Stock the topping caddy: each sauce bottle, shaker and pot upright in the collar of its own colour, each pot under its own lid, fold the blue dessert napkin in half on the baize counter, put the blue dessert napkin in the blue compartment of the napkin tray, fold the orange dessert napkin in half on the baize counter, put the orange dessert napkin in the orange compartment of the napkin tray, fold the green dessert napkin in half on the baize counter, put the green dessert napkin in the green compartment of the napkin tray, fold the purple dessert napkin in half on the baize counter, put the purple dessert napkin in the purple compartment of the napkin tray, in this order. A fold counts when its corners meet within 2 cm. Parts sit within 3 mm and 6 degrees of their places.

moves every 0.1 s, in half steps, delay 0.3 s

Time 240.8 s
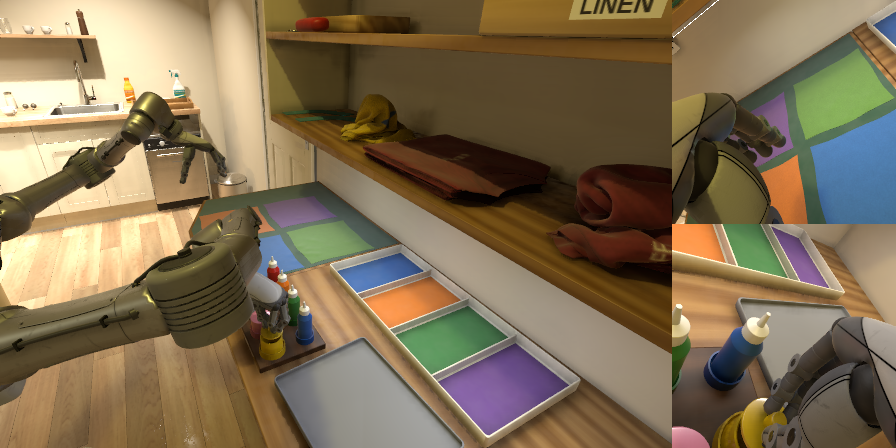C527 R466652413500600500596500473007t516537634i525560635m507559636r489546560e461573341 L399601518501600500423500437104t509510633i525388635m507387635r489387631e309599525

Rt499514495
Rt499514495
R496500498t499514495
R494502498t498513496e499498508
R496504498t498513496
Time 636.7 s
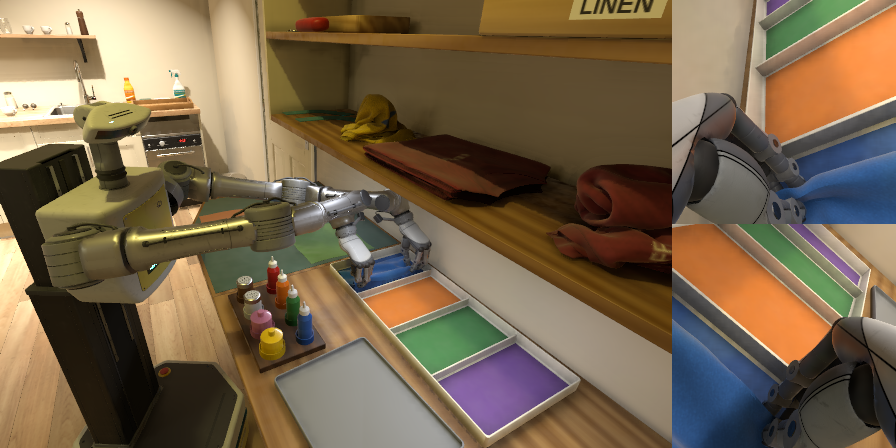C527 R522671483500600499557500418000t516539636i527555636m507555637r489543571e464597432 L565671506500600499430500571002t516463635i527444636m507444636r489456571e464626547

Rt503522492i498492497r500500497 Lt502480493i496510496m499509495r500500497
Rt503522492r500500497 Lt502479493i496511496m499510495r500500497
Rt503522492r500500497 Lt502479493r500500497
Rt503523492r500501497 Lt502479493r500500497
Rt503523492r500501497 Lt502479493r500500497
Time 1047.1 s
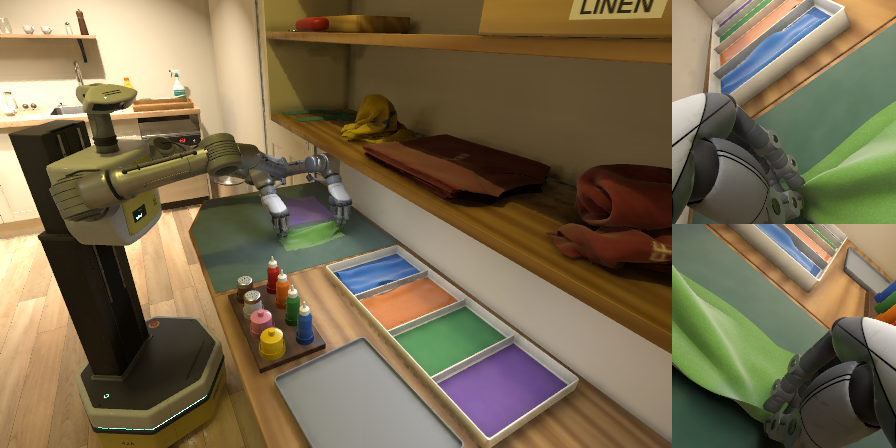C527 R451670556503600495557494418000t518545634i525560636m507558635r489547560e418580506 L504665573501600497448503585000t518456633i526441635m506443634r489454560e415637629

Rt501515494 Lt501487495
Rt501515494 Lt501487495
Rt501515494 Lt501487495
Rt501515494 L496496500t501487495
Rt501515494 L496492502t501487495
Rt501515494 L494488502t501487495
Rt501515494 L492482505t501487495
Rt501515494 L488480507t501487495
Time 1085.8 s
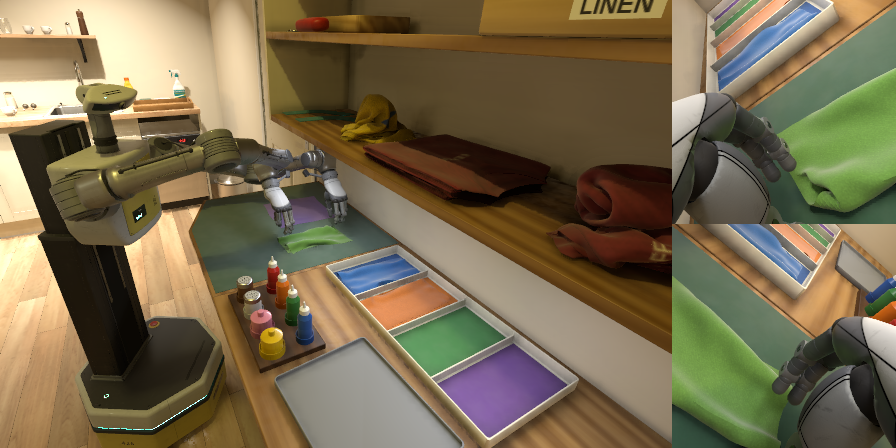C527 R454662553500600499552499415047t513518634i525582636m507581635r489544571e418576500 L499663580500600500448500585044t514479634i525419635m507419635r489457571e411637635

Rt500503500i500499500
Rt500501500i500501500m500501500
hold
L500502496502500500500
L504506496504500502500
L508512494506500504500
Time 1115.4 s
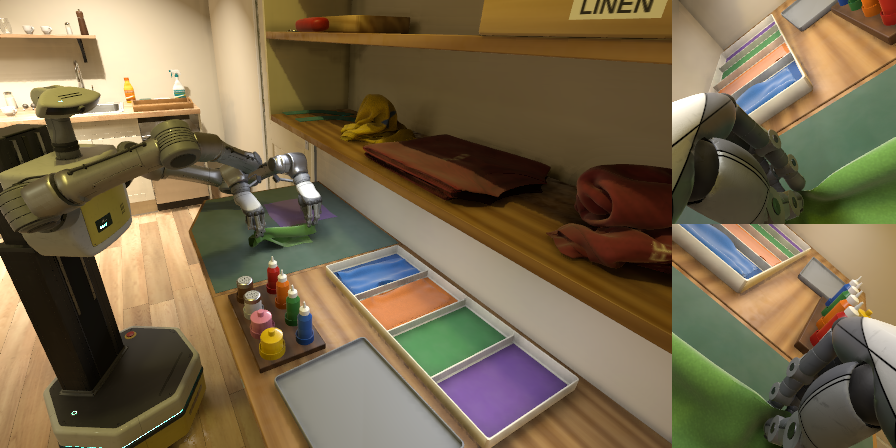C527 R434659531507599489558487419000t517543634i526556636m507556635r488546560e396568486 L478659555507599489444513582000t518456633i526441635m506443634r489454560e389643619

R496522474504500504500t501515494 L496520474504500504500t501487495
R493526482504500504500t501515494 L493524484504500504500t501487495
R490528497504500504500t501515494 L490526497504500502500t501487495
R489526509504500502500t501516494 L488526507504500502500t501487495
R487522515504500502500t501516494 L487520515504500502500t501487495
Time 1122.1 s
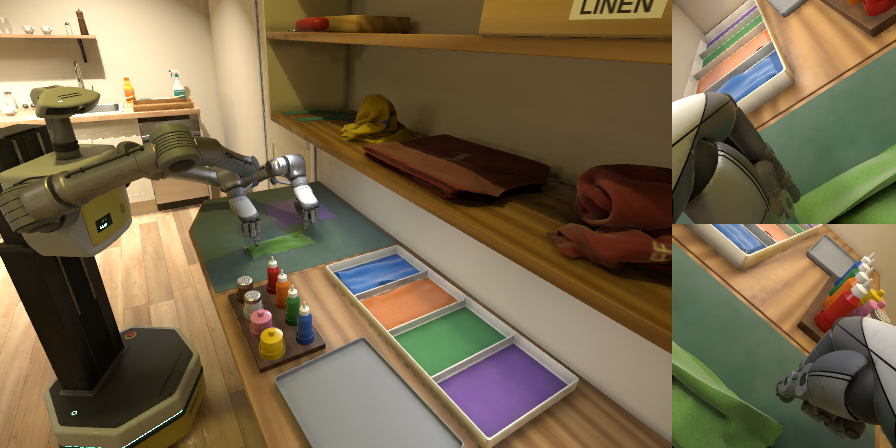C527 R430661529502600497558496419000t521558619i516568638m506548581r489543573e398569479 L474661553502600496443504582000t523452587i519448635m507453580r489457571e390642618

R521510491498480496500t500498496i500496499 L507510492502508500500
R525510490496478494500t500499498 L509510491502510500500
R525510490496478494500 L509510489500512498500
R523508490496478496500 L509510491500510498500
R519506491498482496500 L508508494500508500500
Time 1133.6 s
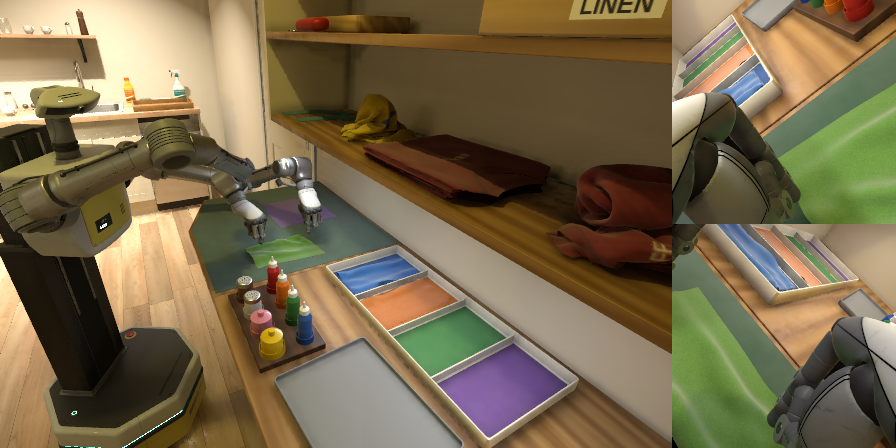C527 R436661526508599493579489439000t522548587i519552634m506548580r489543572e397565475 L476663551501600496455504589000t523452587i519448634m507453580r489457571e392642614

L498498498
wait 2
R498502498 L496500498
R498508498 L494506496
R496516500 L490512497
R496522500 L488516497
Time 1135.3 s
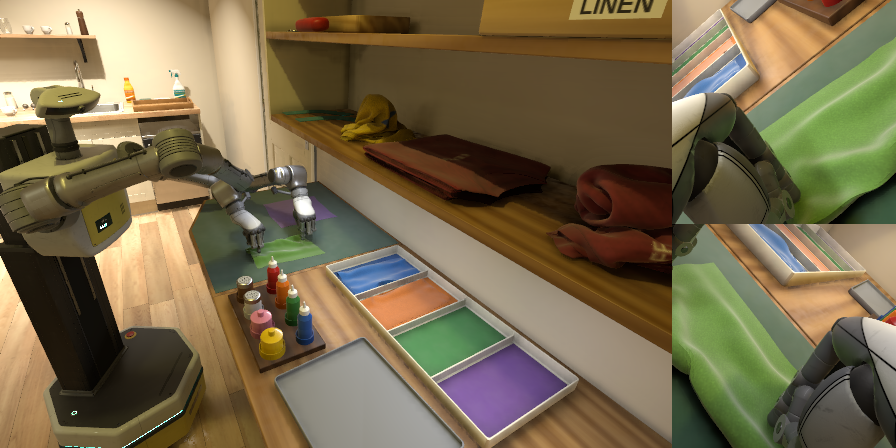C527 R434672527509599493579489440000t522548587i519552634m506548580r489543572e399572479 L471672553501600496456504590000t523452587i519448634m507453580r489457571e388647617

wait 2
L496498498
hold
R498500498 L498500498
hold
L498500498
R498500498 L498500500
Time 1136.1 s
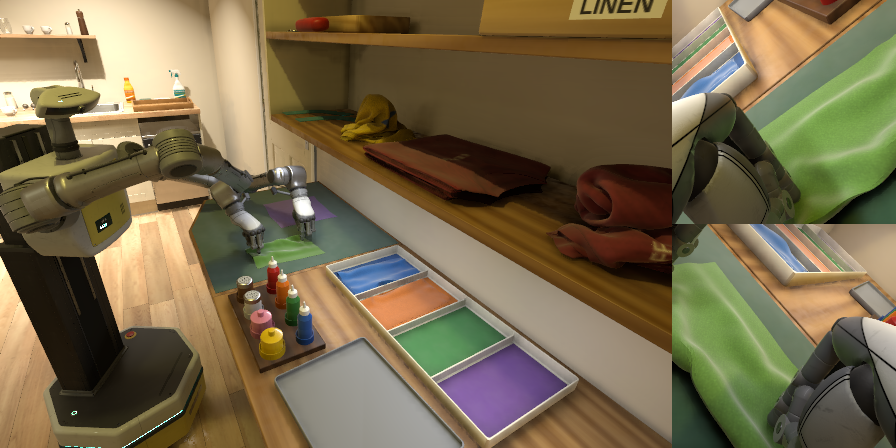C527 R434672527509599493579489440000t522548587i519552634m506548580r489543572e399572479 L471672553501600497456503590000t523452587i519448634m507453580r489457571e388648617

hold
R496500500 L496500500
R496500502 L494500502
R494500504 L492500506
R494500504 L493500508
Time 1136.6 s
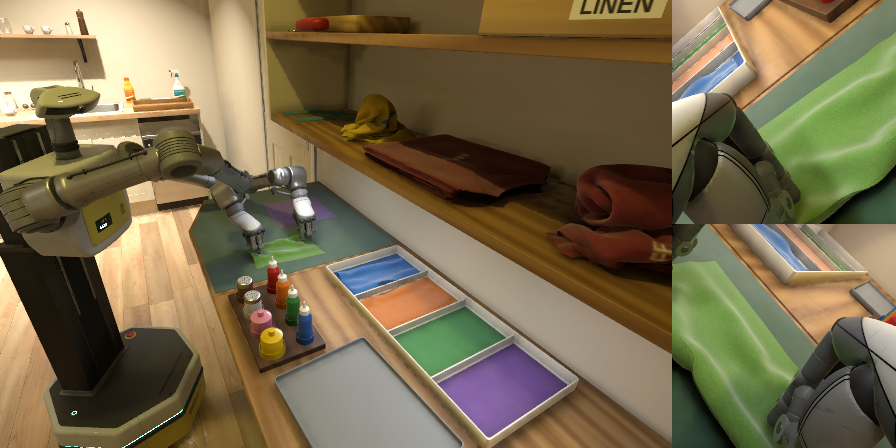C527 R434673527509599493579489440000t522548587i519552634m506548580r489543572e399572479 L471673553501600497456503590000t523452587i519448634m507453580r489457571e388648617

R494500504 L493500510
R496500504 L493500508
R494500504 L493498508i500501500
R494500504 L493498508
R494500504 L491498509i500502499
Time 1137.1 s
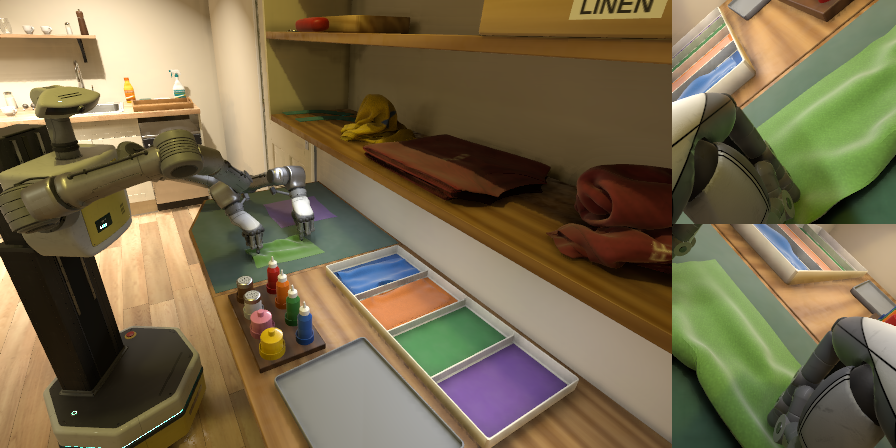C527 R433673529509599493579488440000t522548587i519552634m506548580r489543572e399573481 L470673555501600497456504590000t523452587i518447635m507453580r489457571e386648619

R494500504 L490496507
R494500504 L492496506
R494500504 L492498506
R496498502 L492498506
L494498504
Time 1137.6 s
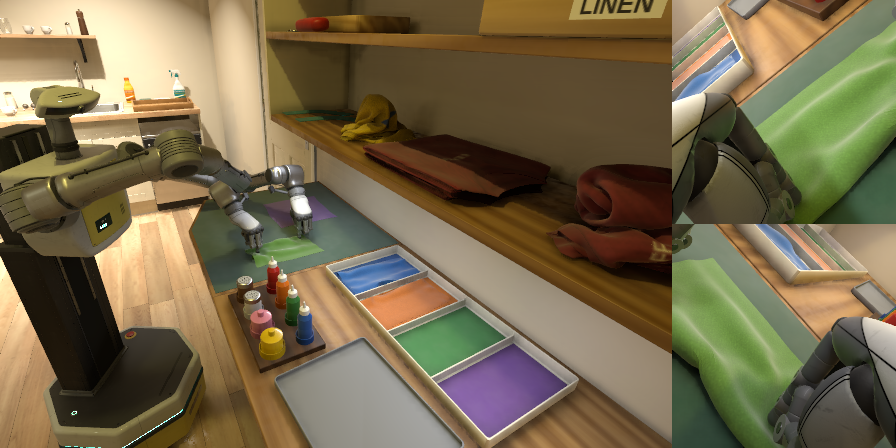C527 R432673530509599493579488440000t522548587i518553635m506548580r489543572e399573482 L468673558501600497456503590000t522453587i519451634m507453580r489457571e385649622

hold
hold
hold
R498500498
L498500498
hold
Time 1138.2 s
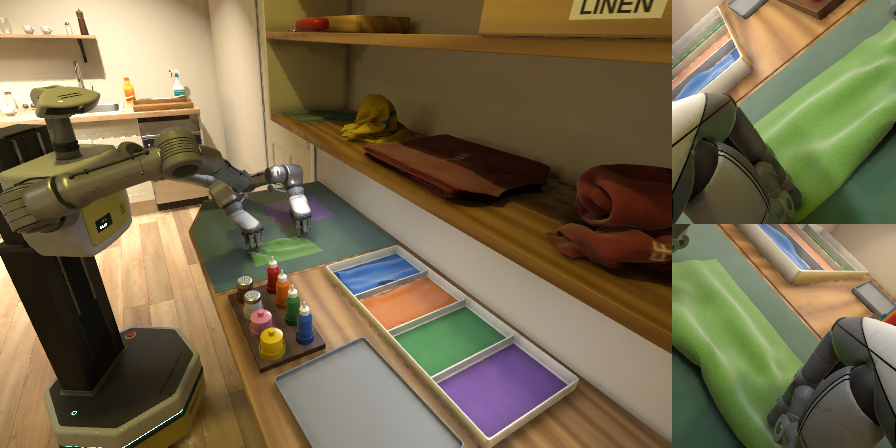C527 R432673531509599493579489440000t522548587i519552635m506548580r489543572e399573482 L467673559501600497456503590000t522453587i519451634m507453580r489457571e384649623

R498502498 L498502500
R496502500 L498500502
R494500502 L496500504
R494500504 L494502504
R494500506 L494500504i500497501
R494500506i500498499 L494500504
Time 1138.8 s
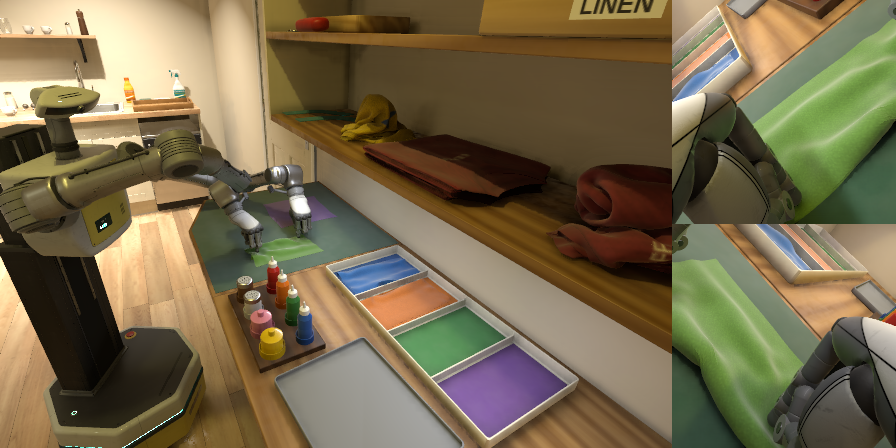C527 R432673531509599493579488440000t522548587i518552635m506548580r489543572e399573483 L467673559501600497456503590000t522453587i519451634m507453580r489457571e384649623

R494500506 L494500504
R494500506 L494500504i499497501
R494500506i500499500 L494500504i499496501
R494498506i500501500 L494500504i499497501
R494500506i500499500 L494500506i500499500
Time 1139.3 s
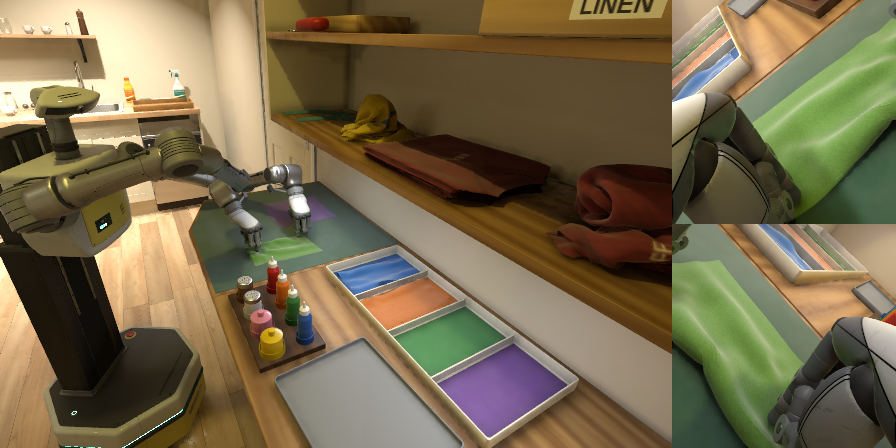C527 R431673532509599493579488440000t522548587i518552634m506548580r489543572e398574484 L466673561501600497456504590000t522452587i519449634m507453580r489457571e383649624

R494500504i501497499
R494498504i500501500 L494500504i500502499
Ri500499500 L496500504i500503499
Li500504499
hold
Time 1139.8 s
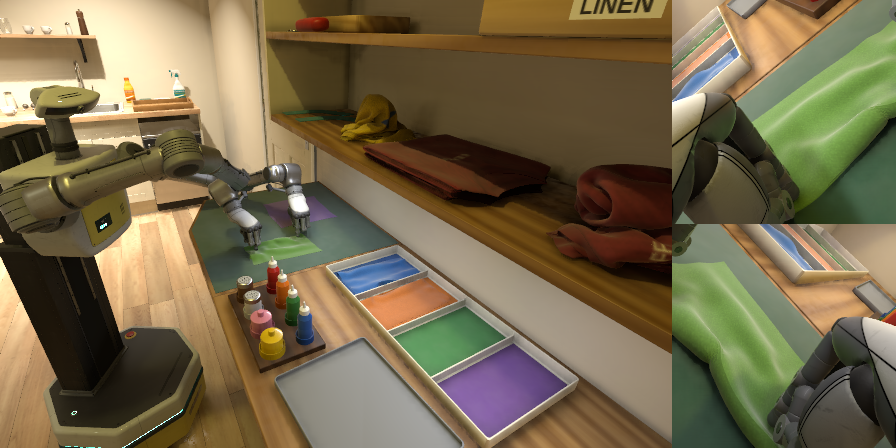C527 R430673534509599493579488440000t522548587i519551634m506548580r489543572e398574486 L465673562501600496456504590000t523452587i518445635m507453580r489457571e382649625

Li500504499
hold
Li500503499
Ri500501500
L498494498
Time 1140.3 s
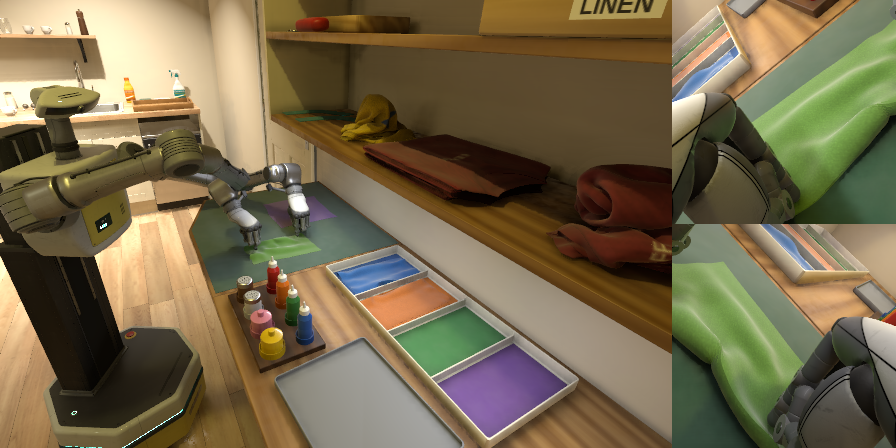C527 R430673535509599493579489440000t522548587i519551634m506548580r489543572e398574486 L465673563501600497456503590000t523452587i519449634m507453580r489457571e382649626

L498486496i500501500
Ri500498500 L501480492i500499500
Ri500497499 L505476486
L508482475
Ri500500499 L512490469
L512498465500498500500
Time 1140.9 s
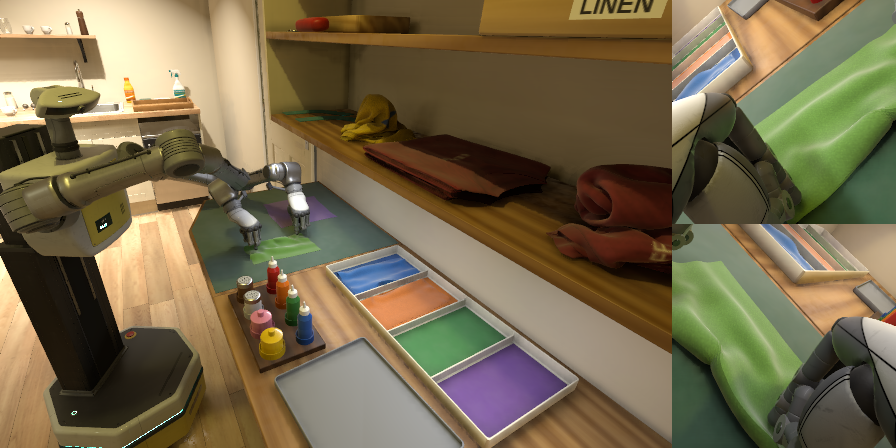C527 R430673535509599493579488440000t522548587i519552634m506548580r489543572e398574486 L466671562501600497456503590000t522452587i519451634m507453580r489457571e383647625

Ri500502501 L512500465
L508506473
Ri500501501 L505512480
L501514486
Ri499500500 L499512490
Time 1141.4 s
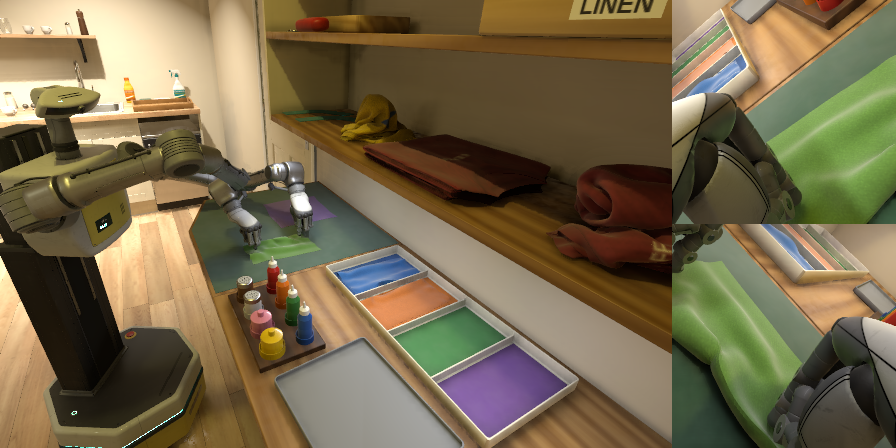C527 R430673535509599493579489440000t522548587i519551634m506548580r489543572e398574486 L469670554501600497455503589000t522453587i519451634m507453580r489457571e388647619

hold
L498502498
Ri500501500
hold
hold
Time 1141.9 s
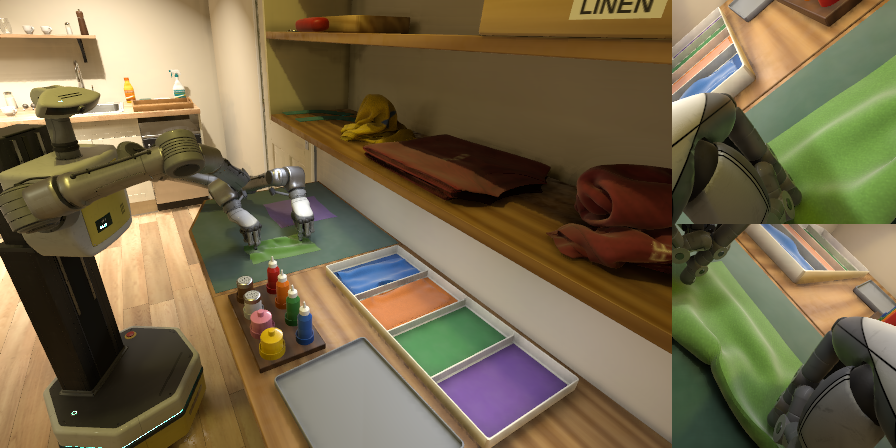C527 R430673535509599493579489440000t522548587i519551634m506548580r489543572e398574486 L470673552501600497455503589000t522453587i519451634m507453580r489457571e388648617

R498500498
L498500498
Ri499503501
R498502498 L498500498
Ri499501500 L498500500
R498500498 L498502500
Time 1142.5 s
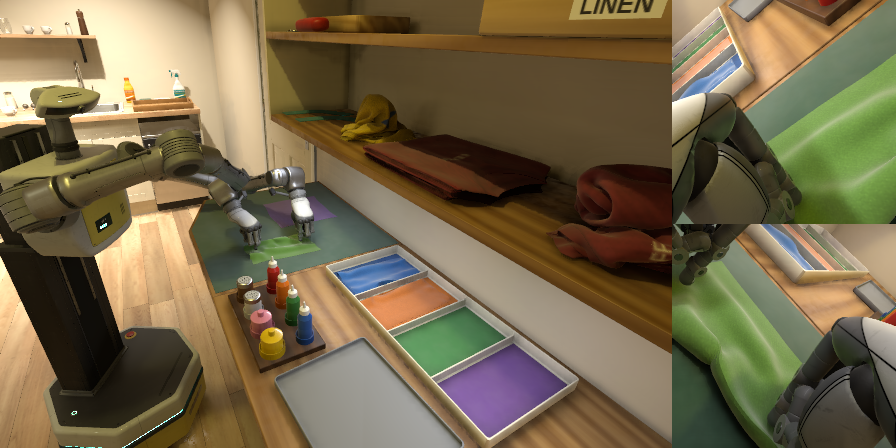C527 R430673535509599493579488440000t522548587i519551634m506548580r489543572e398574486 L470673552501600497455503589000t522453587i519451634m507453580r489457571e388648617

Ri500499500 L496502502
R496500500i500499500 L494502504
Ri501493497 L493502508
R496500502i501494498 L493500508
Ri501493497 L493498508
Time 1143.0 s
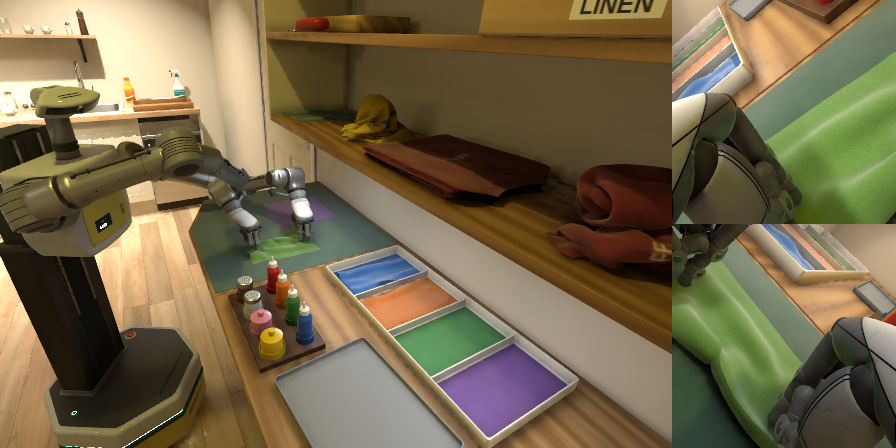C527 R430673535509599493579488440000t522548587i519551634m506548580r489543572e398574486 L470673552501600496455504589000t522453587i519451634m507453580r489457571e387649618

R498500502i500501501 L493498508
R496500502i499503501 L493498508500500500500
Ri499506502 L493498508
R496502500i499503501 L493498508
R498500500 L494496506i499498501
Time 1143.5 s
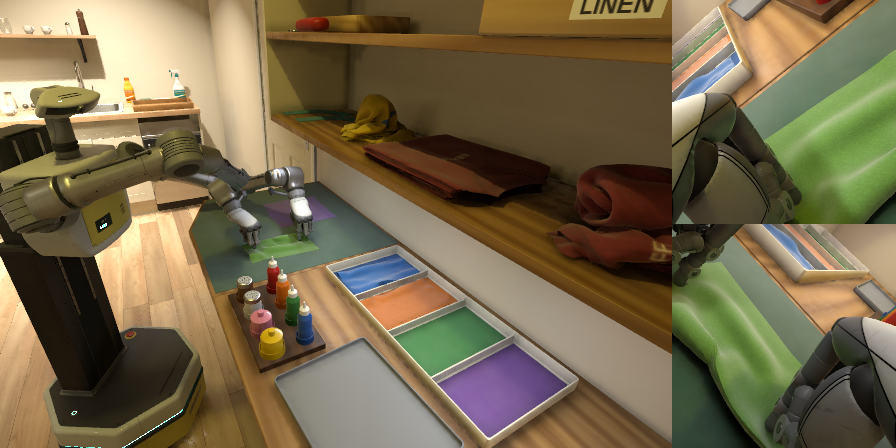C527 R429674535509599493579489440000t522548587i520545632m506548580r489543572e398574487 L468673554501600496455504589000t522453587i519451634m507453580r489457571e386649620

R498500500i499503501 L494498506
R498500500i499503501 L492500506i499497501
R496502502 L493500508
Ri499504501 L493500508
R498500500i499505502 L494502506
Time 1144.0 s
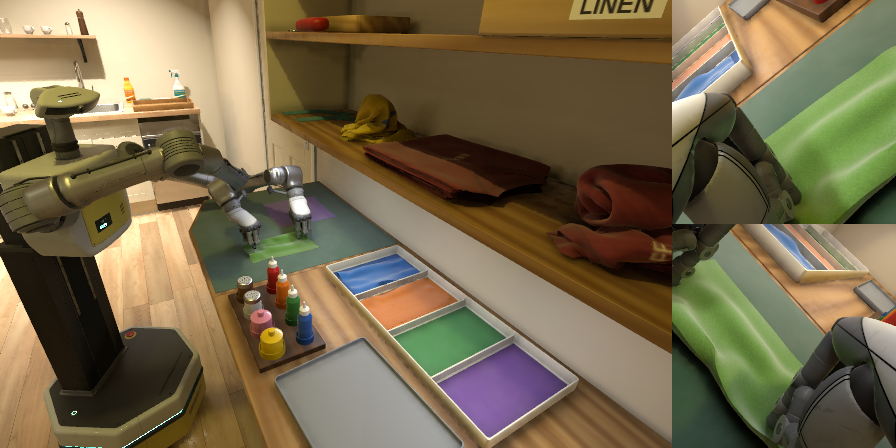C527 R429673536509599493579489440000t522547587i519549633m506548580r489543572e398574487 L467673557501600496455504589000t522452587i519449634m507453580r489457571e384649622

hold
hold
hold
Ri499505501
L498500498
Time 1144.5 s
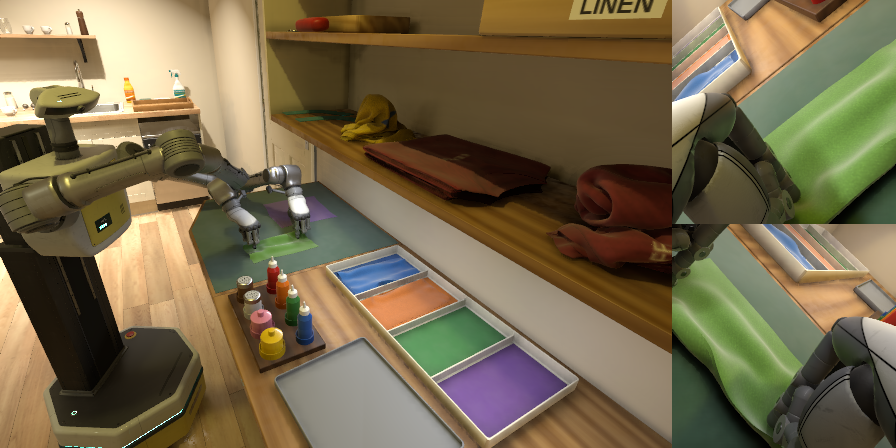C527 R428673536509599493579489440000t522548587i519550634m506548580r489543572e398574487 L466673558501600496455504589000t523452587i518448635m507453580r489457571e383650623

R498500500 L498500500
R496500502i499506502 L494500504
R496500504 L492498506
R496500506i499506502 L492498506i500501500
R496500504i499503501 L494498504
R496500504i500501500 L494498504
R496500504i500499500 L492498506
R496500504i500501500 L492500506
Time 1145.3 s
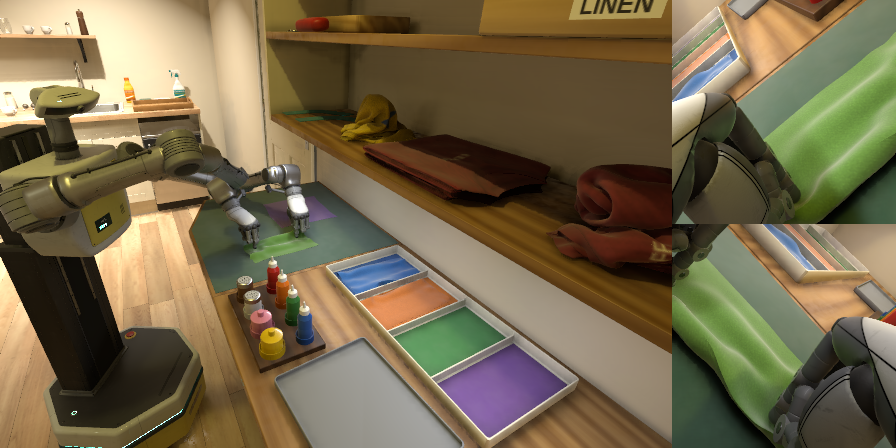C527 R428673538509599493579488440000t522548587i518556636m506548580r489543572e397575488 L465673560501600496455504589000t523452587i519448634m507453580r489457571e382650625

R496500502 L494500504
Ri500498500
R498500500i501496499
hold
Ri501494498
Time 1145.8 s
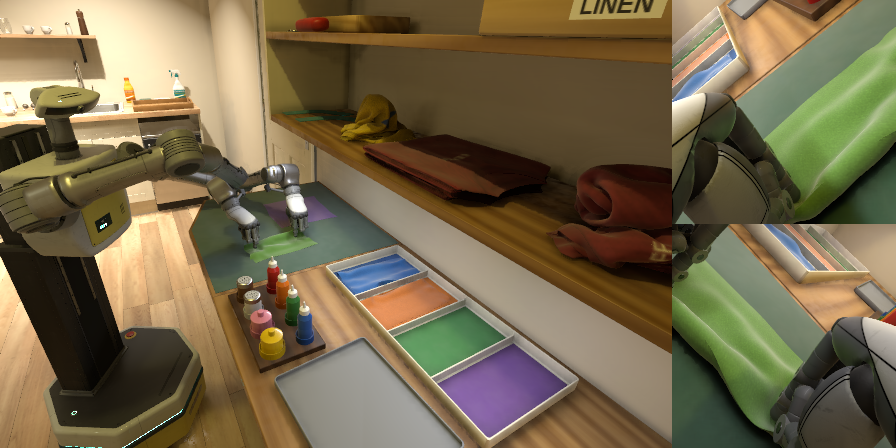C527 R427673539509599493579488440000t522548587i517558636m506548580r489543572e397575489 L464673561501600496455504589000t523452587i519448635m507453580r489457571e381650626

Ri500497499
hold
Ri500501500
Ri500502501
R500492496 L500494500
R500484494502502500500i500502501 L500486498
R499474492 L504474500
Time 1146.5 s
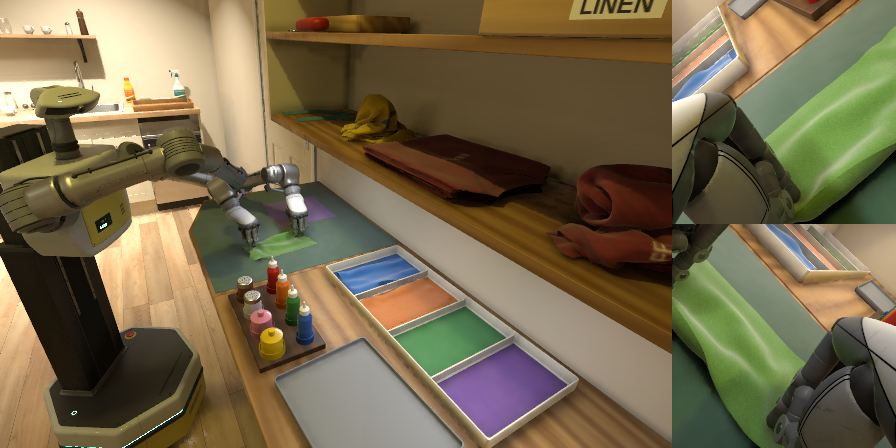C527 R427673539509599493579489440000t522547587i519549634m506548580r489543572e397575489 L464673561501600496455504589000t523452587i519448635m507453580r489457571e381650626

R497468490 L508466501
R491464491 L512464505
R487464489500500502500 L519464509
R485464489 L523466511
R483464491 L527466512
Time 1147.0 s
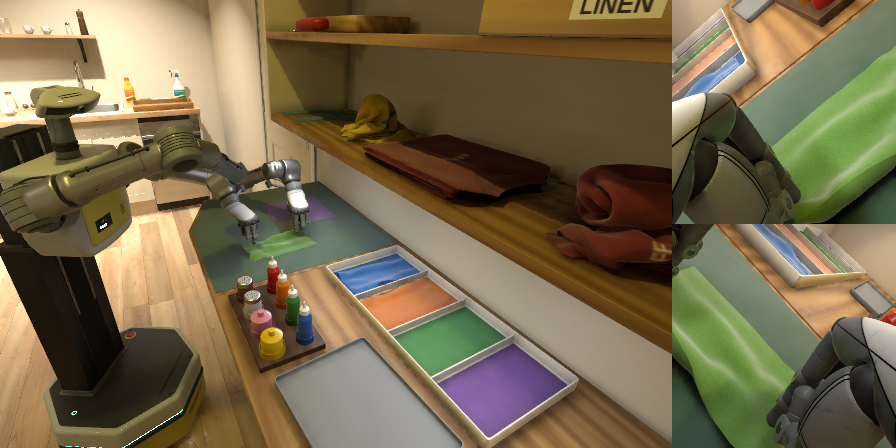C527 R427667537509599494579489439000t522548587i519551634m506548580r489543572e396570486 L466667562501600496455504589000t523452587i519448634m507453580r489457571e383646626

R483466491 L525470512
R483470491 L521474511
R486476493 L514480507
R490484495 L510484505
R494492496 L504490502
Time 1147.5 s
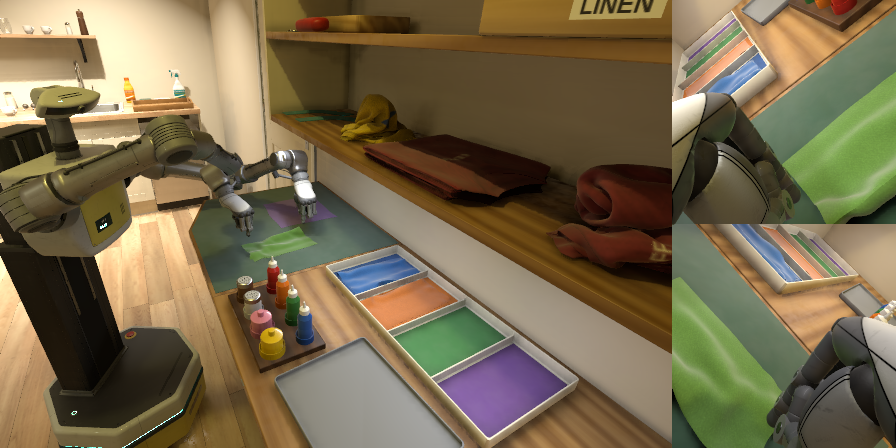C527 R423658535508599494579490439000t522548587i519551634m506548580r489543572e395563483 L472660566501600496455504589000t523452587i519449634m507453580r489457571e388640624

hold
R498498498
hold
hold
Lt500500504i499495502m500500502
R498498498 Lt498503522i499477505m499498517
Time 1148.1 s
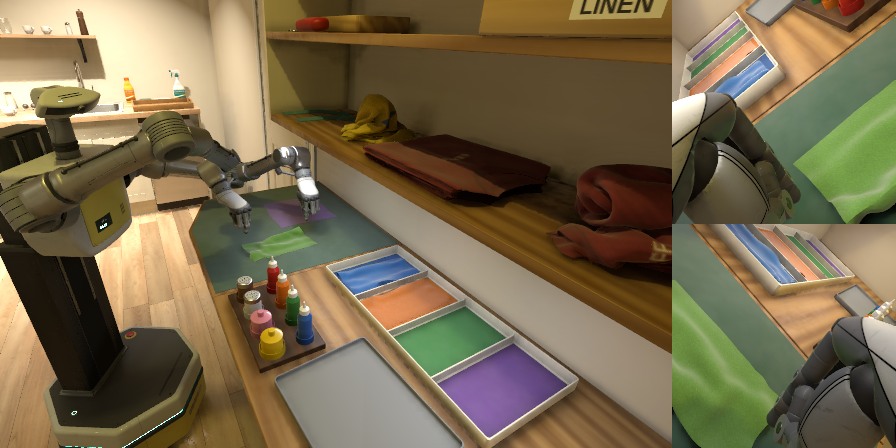C527 R422656535508599494579490439000t522548587i519551634m506548580r489543572e394562482 L474658567501600496455504589000t523452587i519448634m507453580r489457571e389638623

Lt492522542i501460504m498481540
Lt488547542i504451500m499449550
Lt490550525i507462497m501445536
Lt494536505i506477496m502455514
Lt497517497i504490497m501478501
Lt499507498
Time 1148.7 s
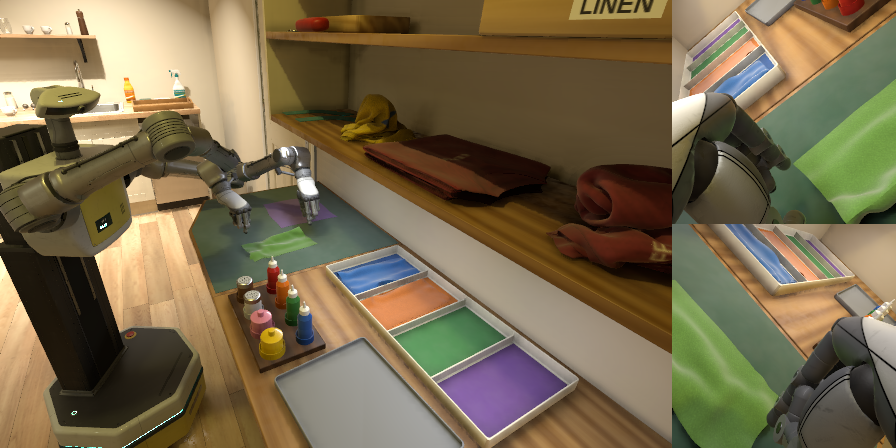C527 R422656535508599494579490439000t522548587i519551634m506548580r489543572e394562482 L474658567501600496455504589073t511493635i522398638m505410634r489457571e389638623

hold
Rt500500504i499506502m500499502
Rt497496524i499523505m499501517
Rt492476543i501537504m499515538
Rt488451540i503545500m500550549
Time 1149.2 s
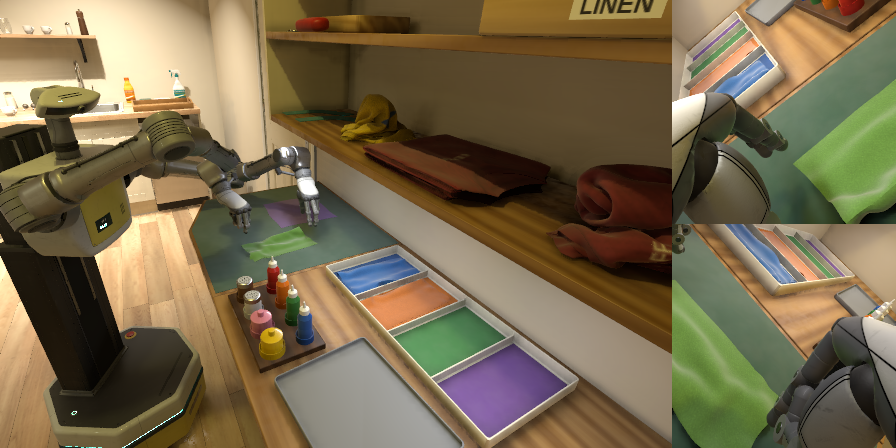C527 R422656535508599494579490439000t522548588i519553635m506547581r489543572e394562482 L474658567501600496455504589103t509510633i525392636m506388635r489457571e389638623

Rt489448522i506537497m501561536
Rt494467505i505524496m501541516
Rt498486499i504511498m501522502
Rt499495499i502504499m501509500
Rt500499500m500501499 Lt500497501m500501500
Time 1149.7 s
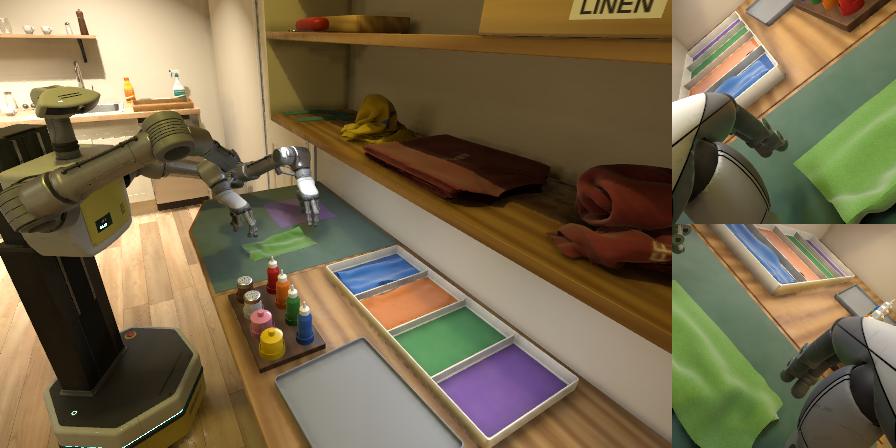C527 R422656535508599494579490439095t509495634i523608636m506604636r489543572e394562482 L474658567501600496455504589103t509510633i525392636m506388635r489457571e389638623

R498500500t501503500i501497500m500493499 L496498498t501493501i500499499m500505500
R498502500500504500500t501507500i500493500m500489499 L492500499t502490501i500503499m500508500
R498506502502506502500t502510500i500491500m500489500 L486502499502498500500t502489500i501505499m500510500
R496510504504508502500i500491500m500489501 L482504499t502490500i501505499m500511501
R496512506504508502500t501504499i500490500m500489500 L478506497502498500500t502490500i500506499m500511500
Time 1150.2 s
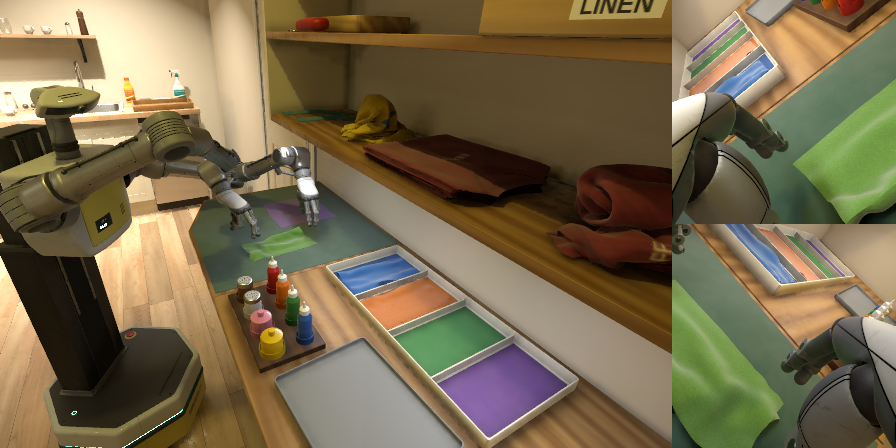C527 R422657535508599493578490438096t509493633i526607636m507604635r489543572e394562482 L473658567501600496455504589093t510503634i525394637m506393635r489457571e389638623

R497512508504510504500t501502499i500489500m500489500 L478508497502496502500t502490500i500508500m500511500
R497512508504510504500t501506500i500489500m500489500 L478508497502496502500t502489500i500510500m500511500
R497512508504510504500t501509500i500490500m500489500 L476510498502496502500t502490500i500511500m500511500
R497512508502510504500t502511500i500490500m500495500 L476510498t502490500i500511500m500511500
R495512508502510504500t502511500i500490500m500495500 L478508497502496500500t501493500i500511500m500505500
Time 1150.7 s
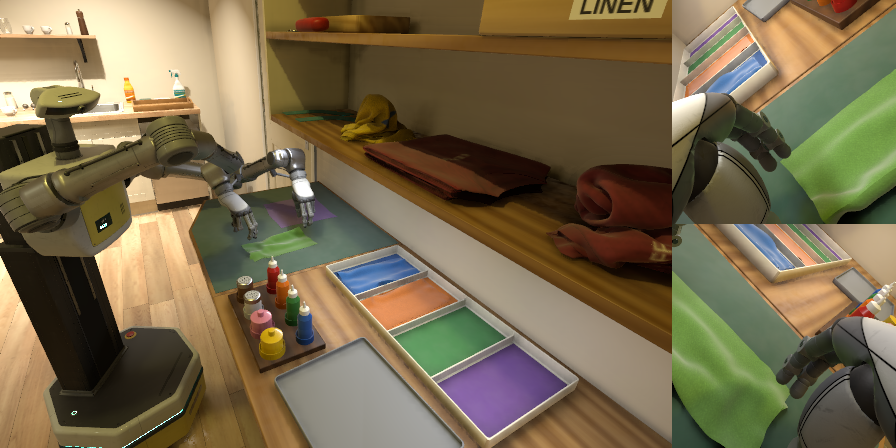C527 R422660537505600496573494432068t511504634i525591635m507586635r489543572e396566484 L469660567500600498452502588063t512487634i526406636m506410635r489457571e386641626

R495514508504510504500t502511500i500495500 L478508497502496502500t500498500i500505500m500505500
R497514510504510504500t501506500i500499500m500499500 L476508498t500498500i500505500
R497512508504510502500t500509499i500494499m500494499r500500498 L478508497502498502500t500497499i500503499m500503499
R494510506504508502500t500499500i500498500m500499500r500500499 L482506497t500501500i500501500m501500500
R496506504502506502500t500502500 L486504497502498500500t500501500i500501500m501500500
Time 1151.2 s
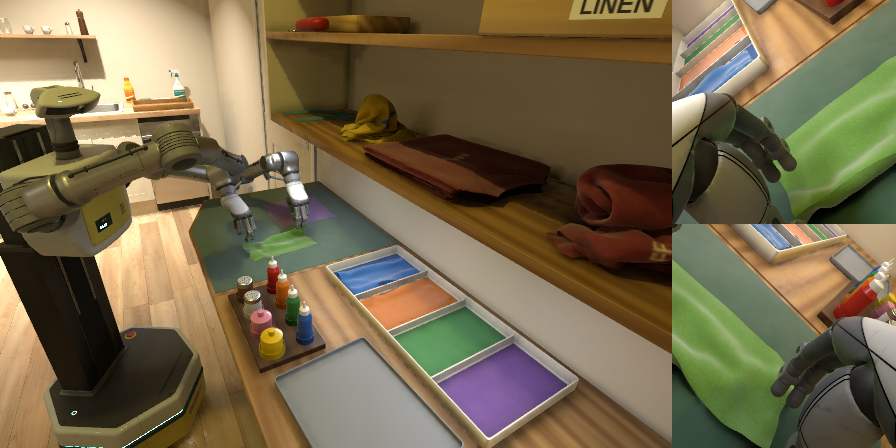C527 R421664540501600499566499425043t513520634i525579636m507578635r489543572e397571486 L463663566499600500450500586041t514478634i526419636m506421635r489457571e382644629

R498502502502504502500i500502500m500503500 L490502497t500492499i500505499m500504499r500500498
R498500500t500503500i500501500 L494500498500498500500t500499500i500501500m500501500r499500500
Rm500501500 Lm500499500r500500501
Rt500501500 Lm500498501r500500501
hold
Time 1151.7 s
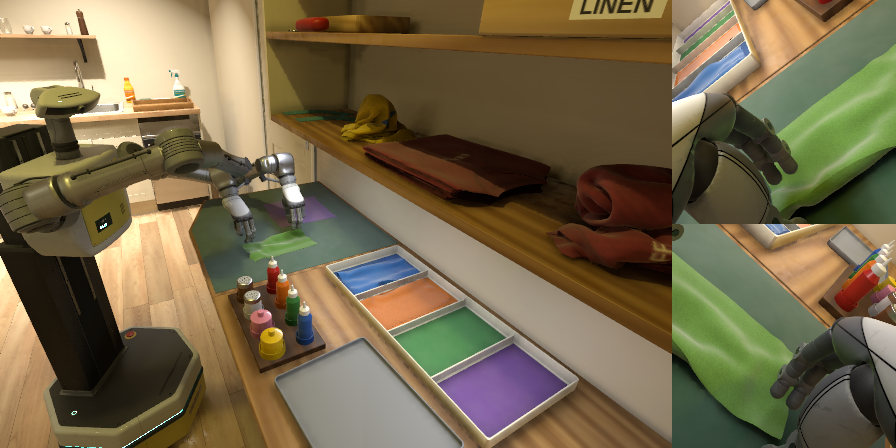C527 R420666542499600501563501422039t514523634i525578635m507578635r489543571e397573487 L460665566499600501448499586032t515473633i526424635m507424634r489457570e380645630

hold
R500502498 L498500498
R500506498 L498504498
R498510500 L496512496
R498516500 L496518496
R500520500502500500500 L494522498502500502500
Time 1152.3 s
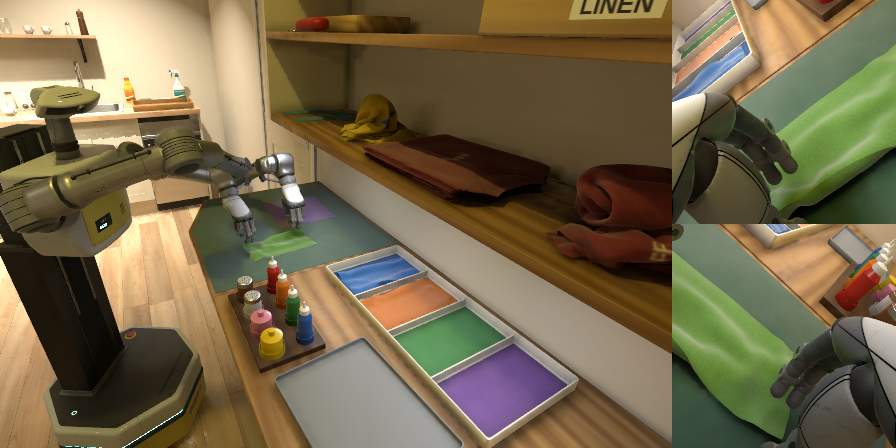C527 R421667542499600501563501422038t514524634i526578635m507578635r489543571e397574487 L460665566499600500448499585038t514476634i526422635m507422635r489457571e380646630

R500520500 L496524498
R500514500 L496518496
R498508498 L496510496
L496504498
R496500498
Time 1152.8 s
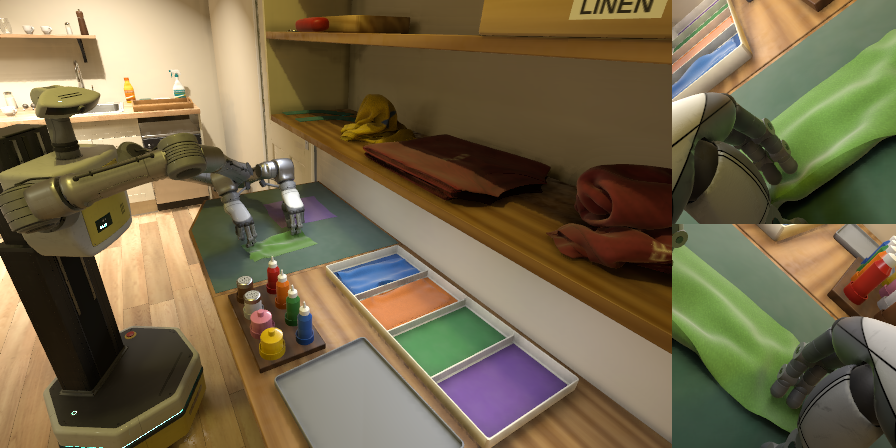C527 R421672542499600501563502422038t514524634i526578635m507578635r489543571e398577488 L459671566498600501448498585038t514476634i526422635m507422635r489457571e379648630

hold
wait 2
R498500498 L498498498
L498500498
R498502498 L498502498
R498502498 L498504498
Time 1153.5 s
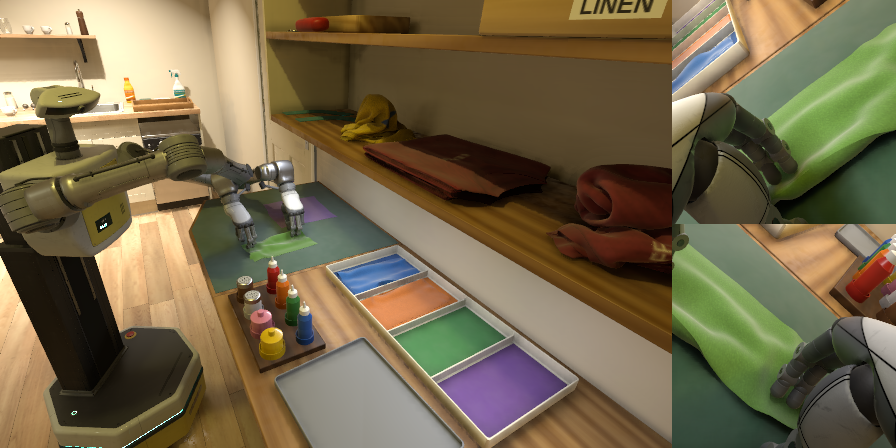C527 R421672542499600501563502422038t514524634i526578635m507578635r489543571e398578489 L459672566498600501448498585038t514476634i526422635m507422635r489457571e378649630

R498504498 L498504498
L498504498
hold
hold
R498502498m500500501
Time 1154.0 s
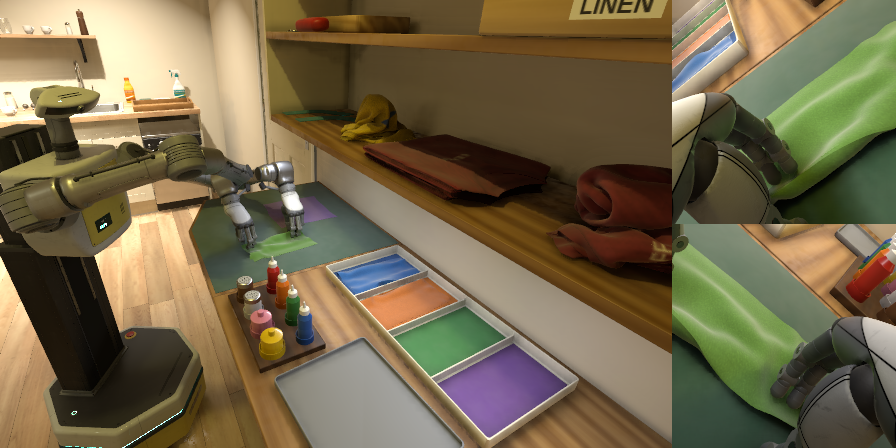C527 R421673542499600501563501422038t514524634i525578635m507578635r489543571e398578489 L459673566499600501448498585037t514476634i526423635m507423635r489457571e378649630

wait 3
Rm500501501 Lm500499500
R500502496
R502502494
R503502492
R503502490 L500502496
R503502490m500504501 Lm500499501
R503504490 L500504496
R503504492i501502500
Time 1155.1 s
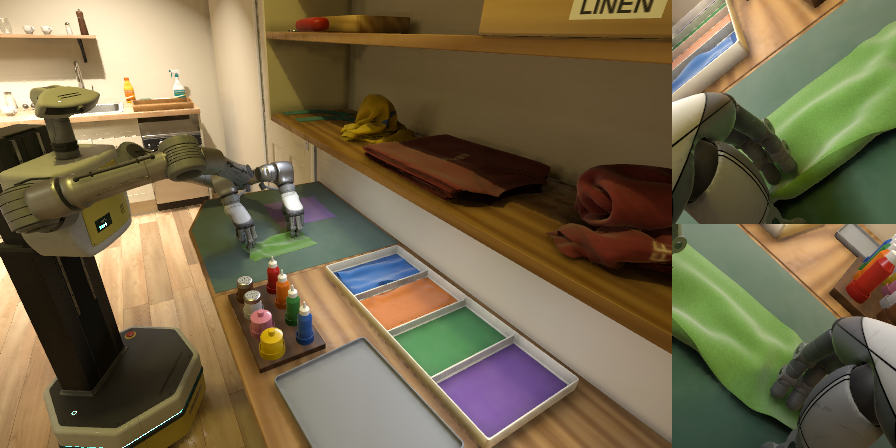C527 R421673541499600501563501422036t514524634i525577635m507575635r489543571e398578488 L459673566499600501448499585037t514476634i526422635m507422635r489457571e378649630

R503502492i501503501m500505502
Li500498501
Ri500503501m500506502 Lm500498501
Ri500503501 Li500497501
hold
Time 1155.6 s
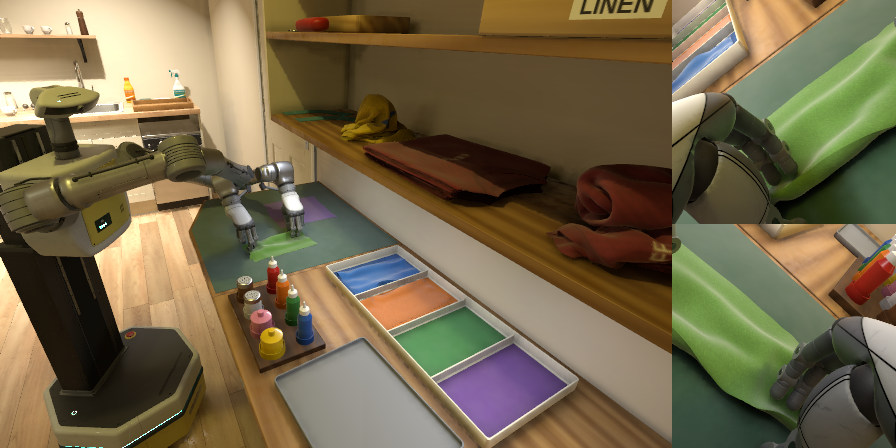C527 R422673540499600501563501422036t514524634i526577635m507576635r489543571e399578486 L459673565499600501448499585037t514476634i526424635m507423635r489457571e378649630

Ri500503500
Rm500505501 Li500496500m500497501
R500504496t500502500i500497500m500499501 L500504496t500499500i500502500m500502500
R502504496500502500500t501505500i500492500m500495500 L500504496498500498500t501495500i500506500m500506500
R502504494498502500500t501509500i500489500m500491500 L500504494t501492500i500510500m500509500
R502504494t502510500i500494500m500495500 L500502494t502490500i500505500m500505500
R500504496500500500500t500503500i500493499m500495500 L500502494500498500500t501495501i500506500m500505500
R500504496t500502500i500499499m500496500 L500502496m500504500
